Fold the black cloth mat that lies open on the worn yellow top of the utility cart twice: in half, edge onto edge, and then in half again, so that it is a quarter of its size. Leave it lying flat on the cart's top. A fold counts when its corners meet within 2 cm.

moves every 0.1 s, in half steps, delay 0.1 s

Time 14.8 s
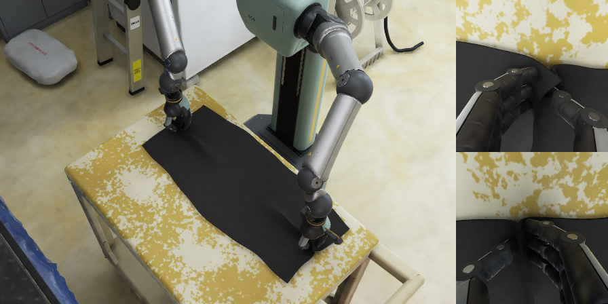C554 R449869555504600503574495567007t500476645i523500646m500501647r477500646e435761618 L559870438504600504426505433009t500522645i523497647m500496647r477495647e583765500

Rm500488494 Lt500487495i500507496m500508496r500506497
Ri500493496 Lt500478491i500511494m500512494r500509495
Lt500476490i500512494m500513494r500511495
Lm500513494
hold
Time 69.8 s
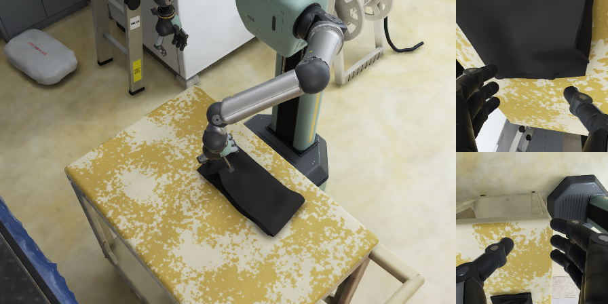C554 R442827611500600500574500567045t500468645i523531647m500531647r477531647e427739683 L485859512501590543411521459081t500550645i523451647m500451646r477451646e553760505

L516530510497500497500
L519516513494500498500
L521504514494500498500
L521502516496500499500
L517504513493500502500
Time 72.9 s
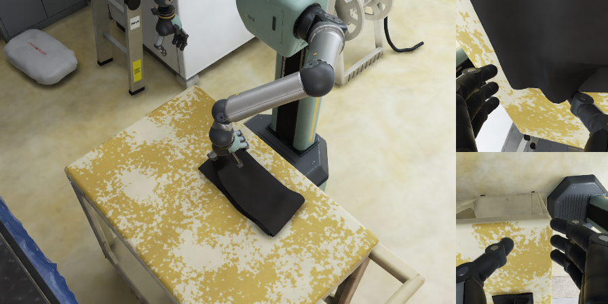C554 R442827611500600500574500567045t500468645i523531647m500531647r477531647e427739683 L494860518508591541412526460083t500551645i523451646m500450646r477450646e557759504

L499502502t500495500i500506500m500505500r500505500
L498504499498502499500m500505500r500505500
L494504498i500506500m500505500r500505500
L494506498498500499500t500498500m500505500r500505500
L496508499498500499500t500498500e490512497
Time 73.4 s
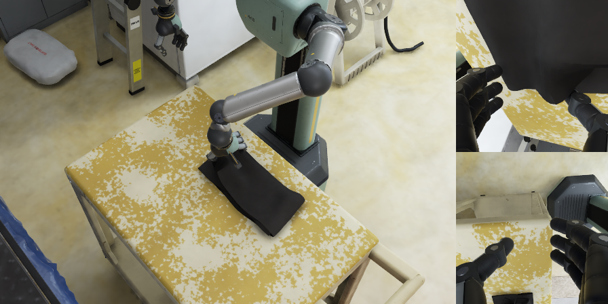C554 R442827611500600500574500567045t500468645i523531647m500531647r477531647e427739683 L493861518509591540412526460073t500547645i523457646m500456646r477456646e555759505

L498510501495500503500t500497500m500502500
L499514502492498506500t500496500
L503518503490498508500i500502500m500502500r500502500
L505518505489498510500t500499500i500500501m500501500r500501500
L503514505492498508500t500499500r500500501
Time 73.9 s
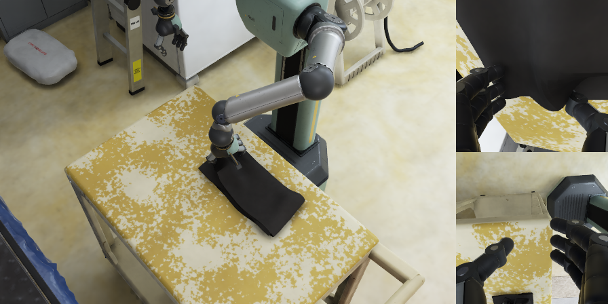C554 R442827611500600500574500567045t500468645i523531647m500531647r477531647e427739683 L493866518505594534412520458067t500544645i523460646m500459646r477459646e556761503

L503510505494500507500t500499500i500499500m500499500r500499500
L503506503497500503500t500499500
L501504502
hold
hold
Lt500501501i500498501m500498500r500499500
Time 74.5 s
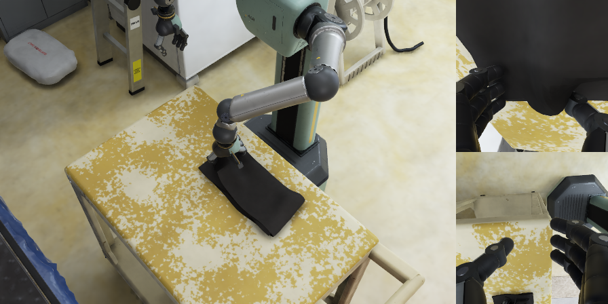C554 R442827611500600500574500567045t500468645i523531647m500531647r477531647e427739682 L492867518501595531411515457066t500543645i523458646m500459646r477459647e560762503

L502504501
L500504500499500502500t500505501i500495501m500496500r500496500
L501504498t500503500i500498500m500499500r500499500
L501504498499498502500t500508500i500494500m500496500r500496500
L501506498499498502500t500506500i500497500m500499500r500499500
L501504498499500502500t500510500i500493500m500496500r500496500
L501504496499500502500t500507500i500496501m500499500r500499500
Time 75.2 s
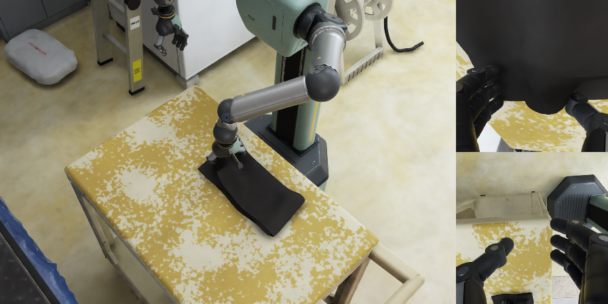C554 R442827612500600500574500567045t500468645i523531647m500531647r477531647e427739682 L492867518499595530411513456071t500544645i523455646m500455646r477455647e560762502

L499504496t500511499i500493500m500496500r500496500
Lm500498500r500498500
L501504496499500502500t500512499i500491500m500495500r500495500
L501504496t500508499i500494500m500498500r500498500
L501504496499500502500t500510499i500491500m500496500r500496500
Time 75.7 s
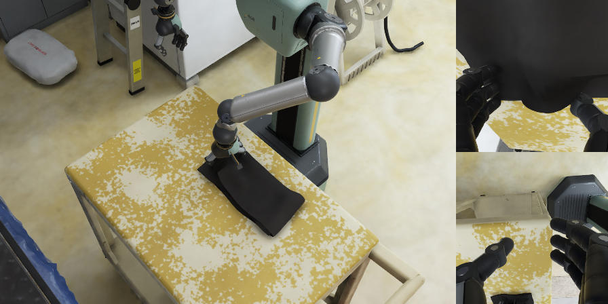C554 R442827612500600500574500567045t500468645i523531647m500531647r477531647e427739682 L491867517498596529411511456083t500552645i523450646m500452647r477452647e561762502

L501504496t500506499i500494500m500499500r500499500
L501504496t500508499i500491500m500496500r500495500
L501504498499500502500t500503500i500495500m500499500r500498500
L502504499t500505500i500492500m500495500r500495500
L502502499t500502501i500495500m500498500r500498500
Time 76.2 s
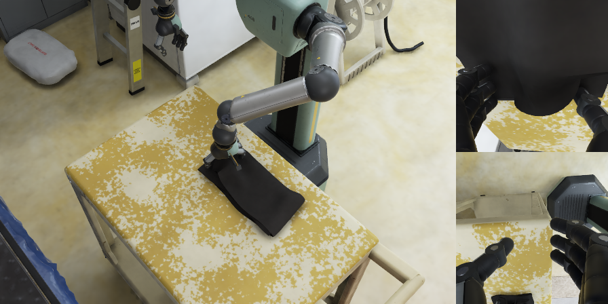C554 R442827612500600500574500567045t500468645i523531647m500531647r477531647e427739682 L490867516497596529411510456096t500561644i523444647m500447647r477447647e560762502

L501502496499500502500t500504500i500492499m500495500r500495500
Lt500497501i500495499m500498500r500498500
L501502498t500499501i500493499m500495500r500495500
L501502498499500502500t500497501i500496500m500498500r500498500
L502502499t500502501i500494500m500495500r500495500
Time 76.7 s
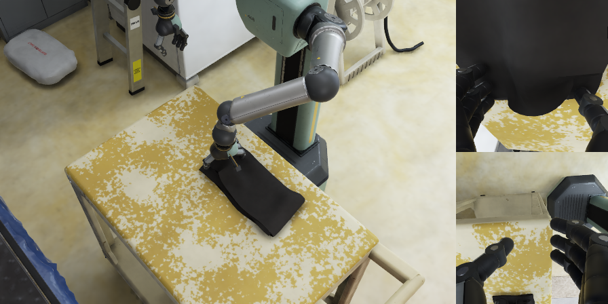C554 R442827611500600500574500567045t500468645i523531647m500531647r477531647e427739683 L489867515496596529411510456102t500562645i523437646m500442647r477443647e560762502

L502502499499500502500t500506500i500491499m500493500r500493500
Lt500508500i500488499m500490500r500490500
Lt500511499i500487498
Lt500507500i500489498m500493500r500492499
Lr500495500
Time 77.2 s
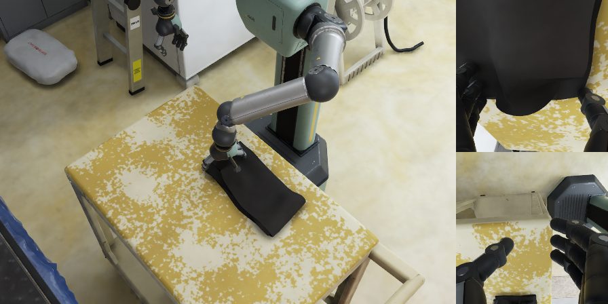C554 R442827611500600500574500567045t500468645i523531647m500531647r477531647e427739683 L489867514496596528411509456123t500571645i523423645m500430647r477431647e560762502

Lt500503500i500498500
Li500501501
Li500503502
R502500501t500499500i500501500m500501500r500501500 Lt500498500i500506502m500502500r500501500
R506502493499506498500t500495500i500505500m500504500r500505500 L502492501501498504500t500495500i500511502m500505500r500505500
R511504482497512497500t500492500i500508500m500508500r500508500 L502480501500498506500
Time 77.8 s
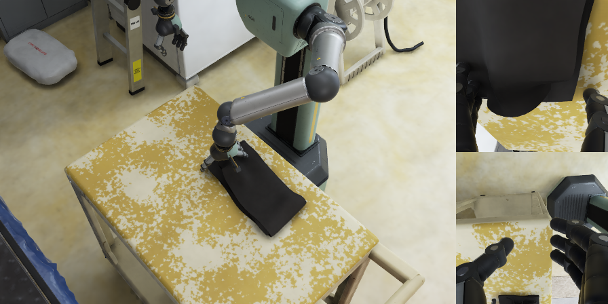C554 R442827611500600500574500567045t500468645i523531647m500531647r477531647e427739682 L489868514496596528411509456126t500574645i523420645m500428647r477427647e560762502

R519506466495522497500t500489500i500511500m500511500r500511500 L504466499500500508500
R527510453491530494500t500488500i500512500m500512500r500512500 L505452497499500510500t500500501i500502501r500499500
R530512450490534491500t500487500i500512500m500512500r500512500 L507446496501498511500t500495502i500502501m500503501r500502501e542490499
R530512448490534489500t500487500i500512500m500512500r500512500 L509446496501498511500t500501500i500501500m500499500r500499500
R531514446492534490500t500487500i500512500m500512500r500512500 L517456490t500497501i500503501m500502501r500502501
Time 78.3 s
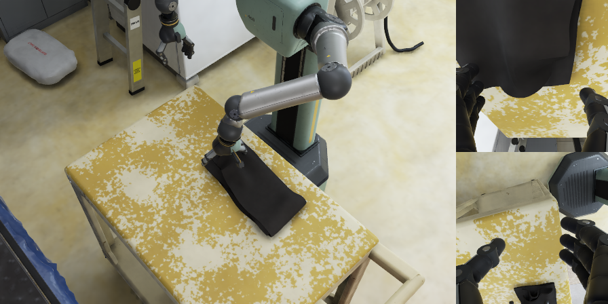C554 R448830601504600494587499549071t500455645i523545647m500544647r477544647e425741676 L490858513488595529411503455120t500570646i523430647m500432647r477431647e569759502

R530512448492534490500t500487500i500512500m500512500r500512500e493512463 L526466482498500501500t500493502i500504501m500504501r500504501
R530512448491534487500t500488500i500511500m500512500r500511500e494512467 L531474477494500498500t500490502i500505501m500506501r500506501
R530512448491534487500t500490500 L535476476494500498500t500492502i500504501r500504501
R530514448493534486500 L536476474494500498500t500505498i500498499m500496499r500497499
R530514448493534486500t500496499 L536478472495500497500r500496498
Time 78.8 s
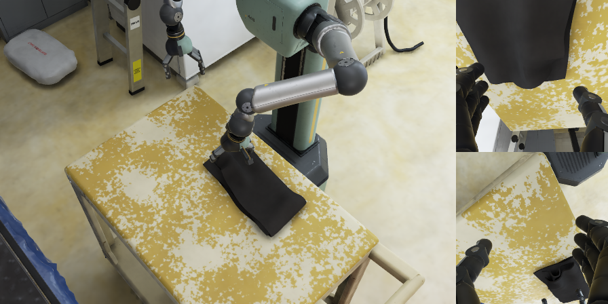C554 R456834586511598484598492519106t500438646i523561647m500562647r477561647e423744666 L497849508486595526411499454106t500562648i523435648m500438648r477436648e579756503

R529512448493534486500t500499499 L536478472493500496500
R530512448494532484500 L536476474493500496500
R530514448496532484500 L538476475495500497500t500502499
R530514450496532484500e498522460 L536478474494500498500e522498504
R530512448496534482500e499522465 L538478473492500498500e522500504
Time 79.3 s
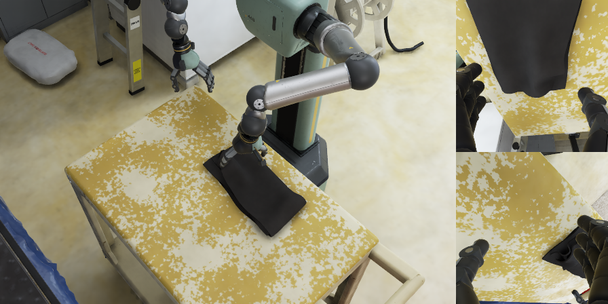C554 R464838571519595475597478488110t500436645i523562647m500563647r477562647e421751655 L507843500488597521411499454118t500569645i523432647m500432647r477432646e586753505

R529512448496532482500e497528464 L538476475493500496500
R529512448496532482500e498532462 L536476474493500496500
R528512450496532482500e499532465 L533478476495500497500e514484510
R530514448497532481500e500534463 L536478474495500497500e513476514
R530512450497530479500e501534465 L537476477493500496500e510470517
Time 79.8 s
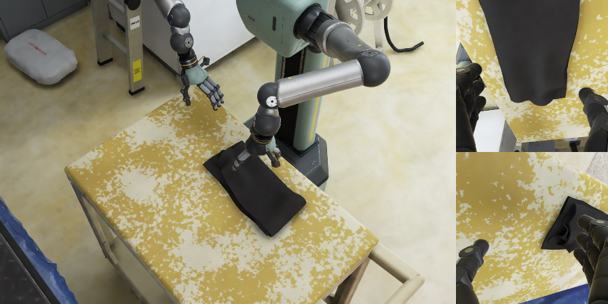C554 R472841555525591466584462460110t500436645i523562647m500563647r477562647e421758645 L517837492490598515411498454119t500569645i523432647m500432647r477432646e593751507

R530512450499530479500 L537476477493500496500e510470517
R530512450499530479500 L535478476494500498500e510478515
R529514448499528479500 L536478472494500498500e508478515
R530516450499526481500 L539480471493500496500e506476518
R529518454500520485500 L543484470493500494500e504478516
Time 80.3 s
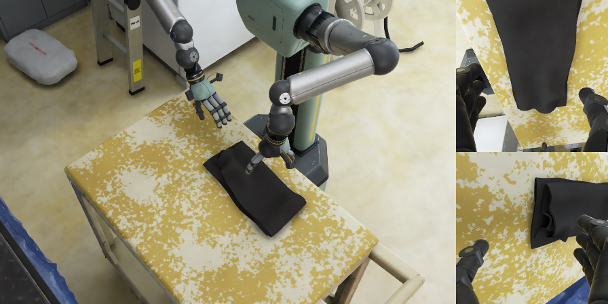C554 R481846539532585458558447438110t500435645i523562647m500563647r477562647e423769633 L528831483492599509411497454119t500569645i523432647m500432647r477432646e599743513

R527520460498512491500 L548490467493500494500e504476518
R529522462 L554494463493500494500e505480514
R530526465 L556496461493500494500e508492508
R530526465 L556498461493500494500
R527526468500500500500 L554498463493500494500
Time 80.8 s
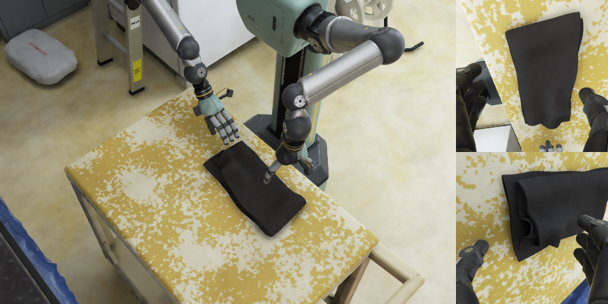C554 R488851528534583455550444434110t500435645i523562647m500563647r477562647e427774623 L541829474497600504411499455119t500569645i523432647m500432647r477432646e602740516

R521518477 L541496472495500497500
R514512485 L528496481495500497500
R506506493 L515496492
L506498502
hold
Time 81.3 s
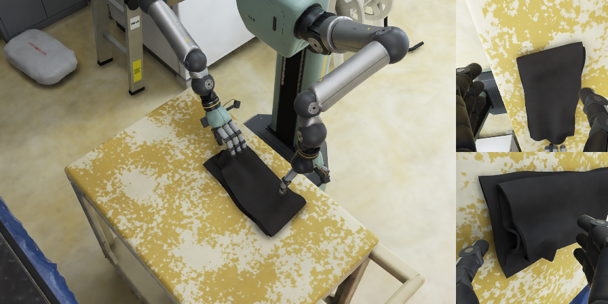C554 R493857521534583455550444434110t500435645i523562647m500563647r477562647e432777616 L550829466500600500411500455119t500569645i523432647m500432647r477432646e604740517

hold
hold
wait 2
L498496506
hold
hold
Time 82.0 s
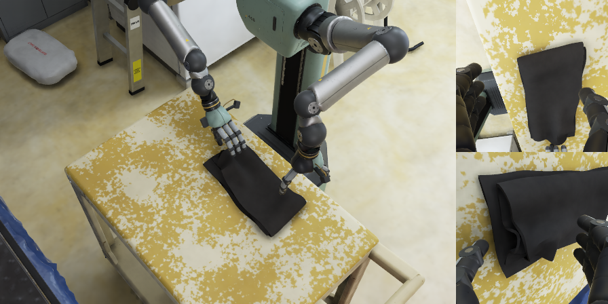C554 R493857521534583455550444434110t500435645i523562647m500563647r477562647e432777617 L550829467500600500411500455119t500569645i523432647m500432647r477432646e604740517

hold
R503498495
R507500488
R510502480
R513504475
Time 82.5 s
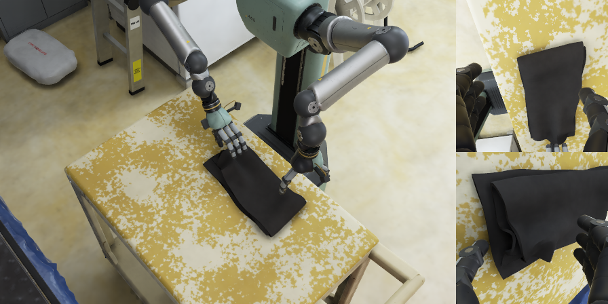C554 R494857519534583455550444434110t500435645i523562647m500563647r477562647e433778615 L550829467500600500411500455119t500569645i523432647m500432647r477432646e604740517

R515502473
R519502476
R518500478
R514500479
R501500482498500501500
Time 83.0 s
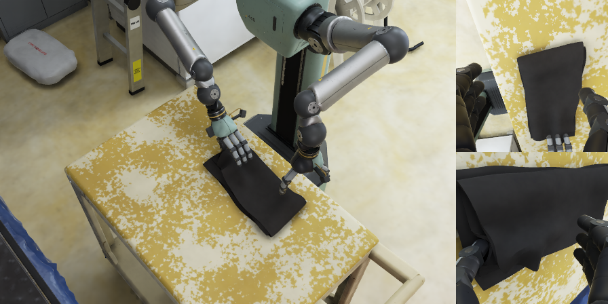C554 R499858511534583455550444434110t500435645i523562647m500563647r477562647e440780608 L550829467500600500411500455119t500569645i523432647m500432647r477432646e604740517

R488498484495502503500e511498490
R479498484e508494494
R475498485497502503500
R475498485497502503500
R473498485495502505500
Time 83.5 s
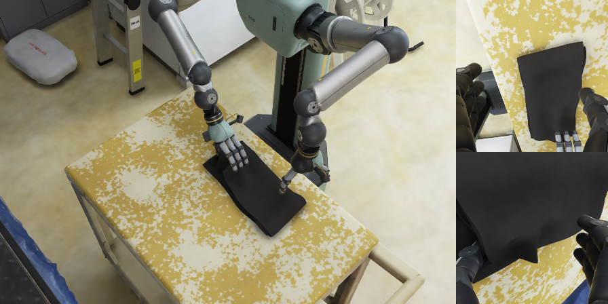C554 R493858506531582452550443435110t500435645i523562647m500563647r477562647e442779607 L550829467500600500411500455119t500569645i523432647m500432647r477432646e604740517

R469498483495502505500
R467496483495502505500
R467496483495502505500
R468496481495502505500
R468496481497502505500
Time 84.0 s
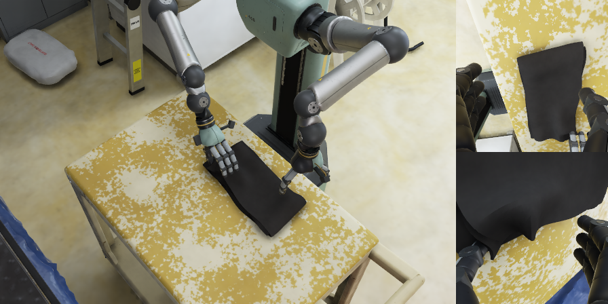C554 R485858501527581448552443436110t500435645i523562647m500563647r477562647e441779607 L550829467500600500411500455119t500569645i523432647m500432647r477432646e604740517

R467492485497502505500
R465476493495502505500
R466460503
R472450526500500500500e484466521
R483450547504500499500
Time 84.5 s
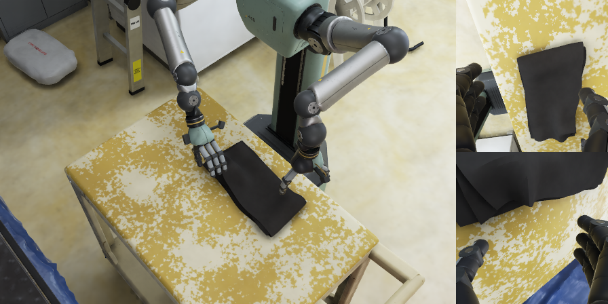C554 R476851499524581446553443437110t500435645i523562647m500563647r477562647e439775610 L550829467500600500411500455119t500569645i523432647m500432647r477432646e604740517

R493460571507498498500
R507472589510496494500
R509478598512498495500
R510478594512498495500e468476551
R508482577509498496500
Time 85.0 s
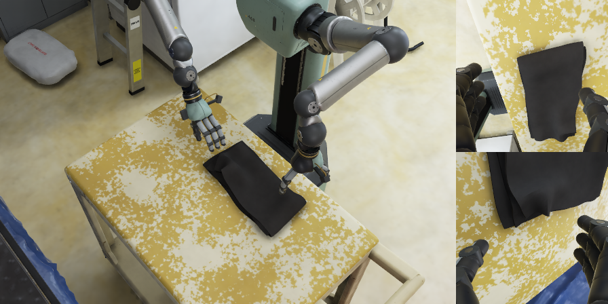C554 R476843519527584452552446434110t500435645i523562647m500563647r477562647e430769621 L550829467500600500411500455119t500569645i523432647m500432647r477432646e604740517

R508488556507498498500
R504494530505498497500
hold
hold
R501498502
